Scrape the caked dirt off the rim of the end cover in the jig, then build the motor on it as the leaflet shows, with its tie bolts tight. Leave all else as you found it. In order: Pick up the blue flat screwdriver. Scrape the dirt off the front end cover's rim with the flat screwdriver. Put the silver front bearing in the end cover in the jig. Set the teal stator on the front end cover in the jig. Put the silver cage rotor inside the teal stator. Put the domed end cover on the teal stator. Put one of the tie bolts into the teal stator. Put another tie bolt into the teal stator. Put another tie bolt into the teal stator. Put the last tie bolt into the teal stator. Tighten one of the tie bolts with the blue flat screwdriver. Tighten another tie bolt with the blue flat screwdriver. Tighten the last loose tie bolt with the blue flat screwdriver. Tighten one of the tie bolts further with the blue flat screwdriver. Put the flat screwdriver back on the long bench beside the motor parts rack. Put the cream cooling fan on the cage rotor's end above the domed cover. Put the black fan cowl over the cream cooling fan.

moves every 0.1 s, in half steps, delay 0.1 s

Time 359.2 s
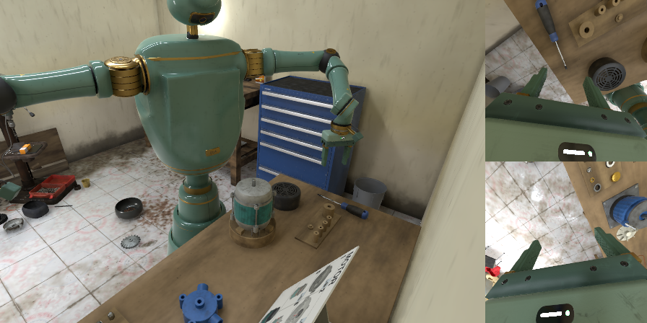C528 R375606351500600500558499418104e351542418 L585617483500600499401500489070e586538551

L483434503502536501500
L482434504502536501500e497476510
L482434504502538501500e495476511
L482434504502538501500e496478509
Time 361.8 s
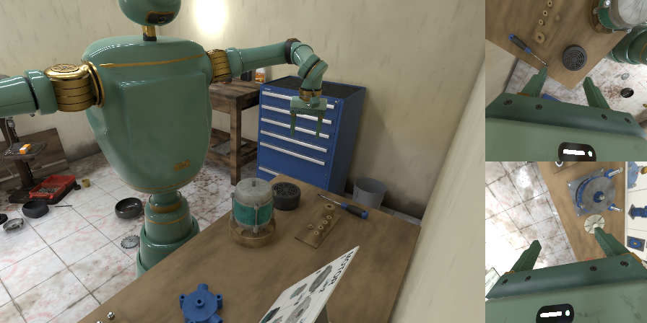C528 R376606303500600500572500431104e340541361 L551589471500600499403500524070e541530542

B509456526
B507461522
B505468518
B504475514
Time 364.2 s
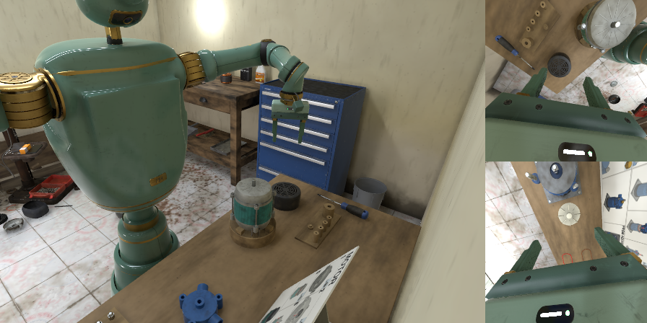C528 R381614276500600500574500433104e342543333 L538590463500600499401500514070e523530533

R497588487499512498500
R498586491498506501500
R500582497498502501500
R500578500
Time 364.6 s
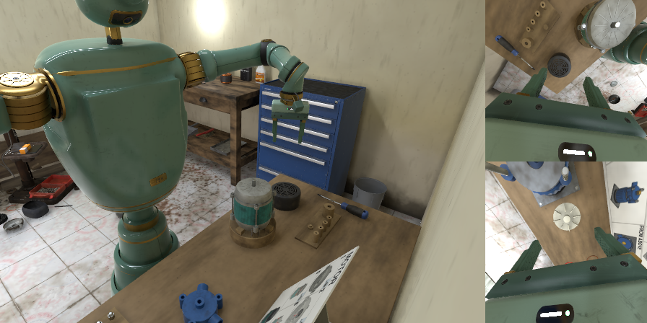C528 R381633274500600500569500427104e349549330 L538590463500600499401500514070e523530533

R498564501
R498546501
R500524500
R500506500
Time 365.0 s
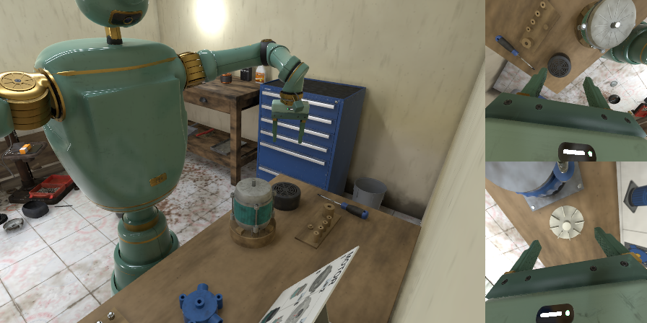C528 R381645274500600500569500427104e353554329 L538590463500600499401500514070e523530533

hold
hold
hold
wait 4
R500524500
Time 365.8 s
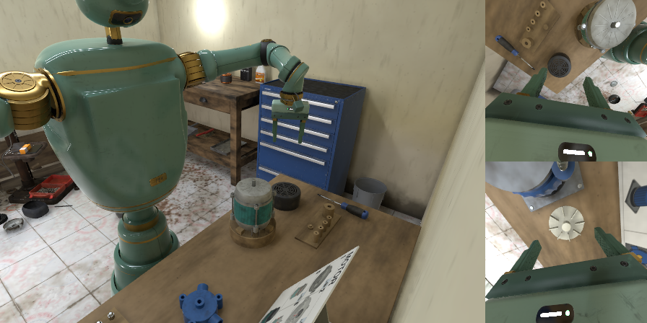C528 R381646273500600499569499427104e354554329 L538590463500600499401500514070e523530533

R500548500
R501560502500502500500
R500558500
R501552502e536534500
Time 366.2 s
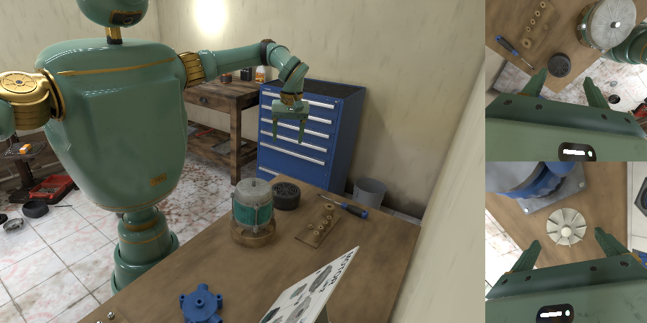C528 R381656273500600500568500427104e360562329 L538590463500600499401500514070e523530533

R501540502e530526502
R500522500
hold
hold
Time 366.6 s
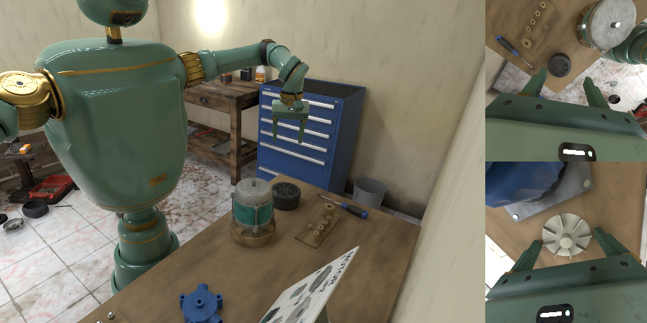C528 R381664274500600500568499427104e364566329 L538590463500600499401500514070e523530533

R500498500500500500460
R500498500500500500460
R500500500500500500460
R500500500500500500490
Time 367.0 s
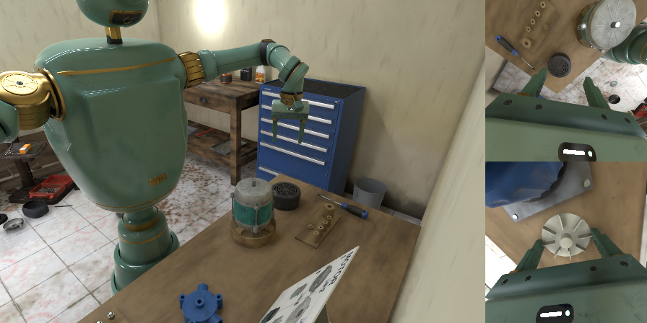C528 R381664274500600500568499427091e365566329 L538590463500600499401500514070e523530533

R498500501500500500490
R498500501500500500490
hold
hold
R500500500
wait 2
R500470500
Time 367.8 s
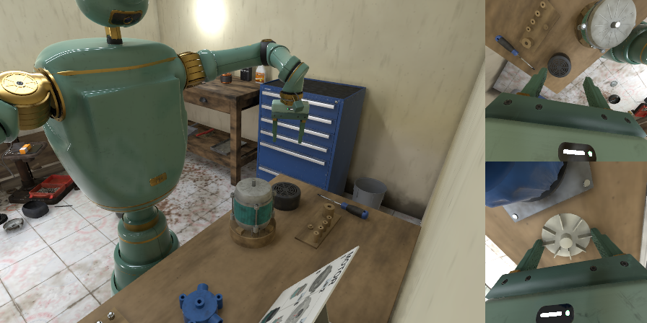C528 R381664274501600500568499427091e365566329 L538590463500600499401500514070e523530533

R500436500
R498408501
R501394502
R501390502
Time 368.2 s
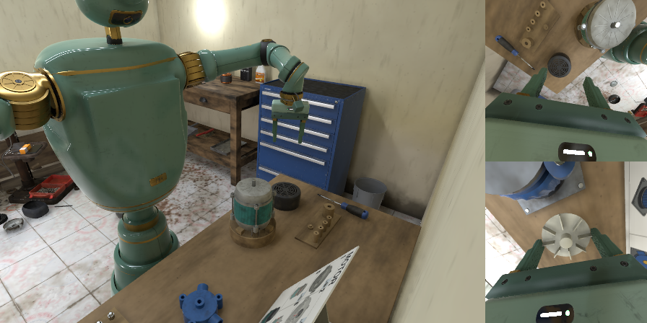C528 R381645274500600499568499427091e353554329 L538590463500600499401500514070e523530533

R502390503
R506386505
R511392511
R530416530
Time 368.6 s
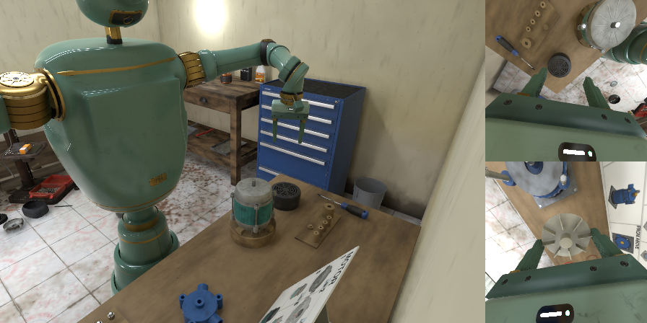C528 R382624274501600499568499427091e346546331 L538590463500600499401500514070e523530533

R555444548
R572468563
R579482573
R583488578502500499500
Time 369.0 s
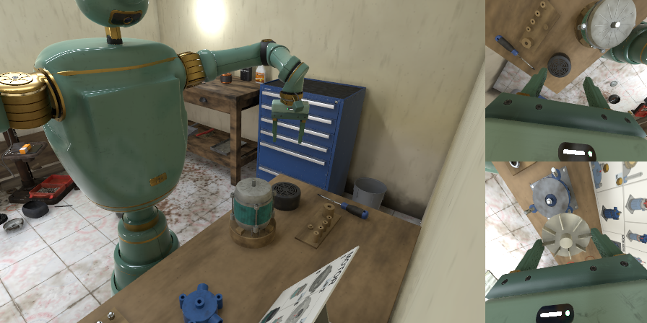C528 R397613288500600499568499427091e342543333 L538590463500600499401500514070e523530533

R583490575
R586490575
R585490578e543502480
R583490575e545498480
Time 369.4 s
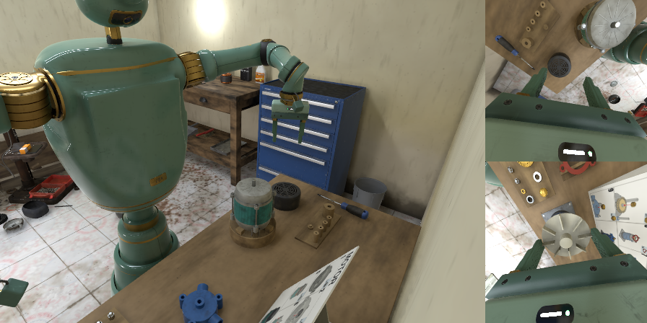C528 R415611304500600499568499427091e349544330 L538590463500600499401500514070e523530533

R582488573e553500480
R581490576
R580490575
R581490576
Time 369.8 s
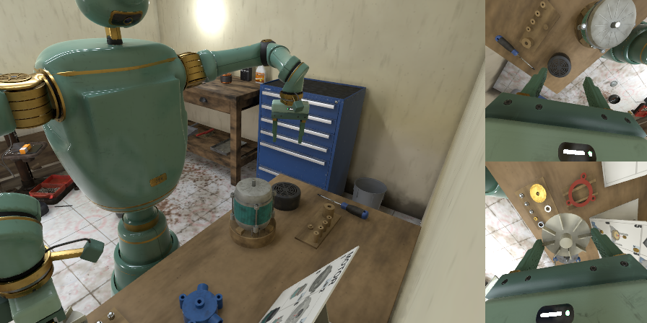C528 R434609320500600499568499427091e362544325 L538590463500600499401500514070e523530533

R580490575
R583492575
R580492575
R580490575
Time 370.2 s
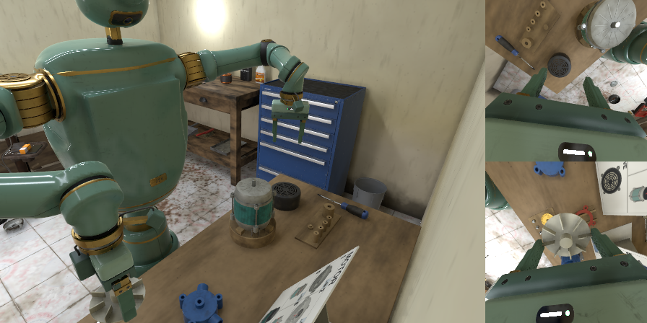C528 R452607337500600499568499427091e381545323 L538590463500600499401500514070e523530533

R580490575
R580490575
R582488573
R581488572
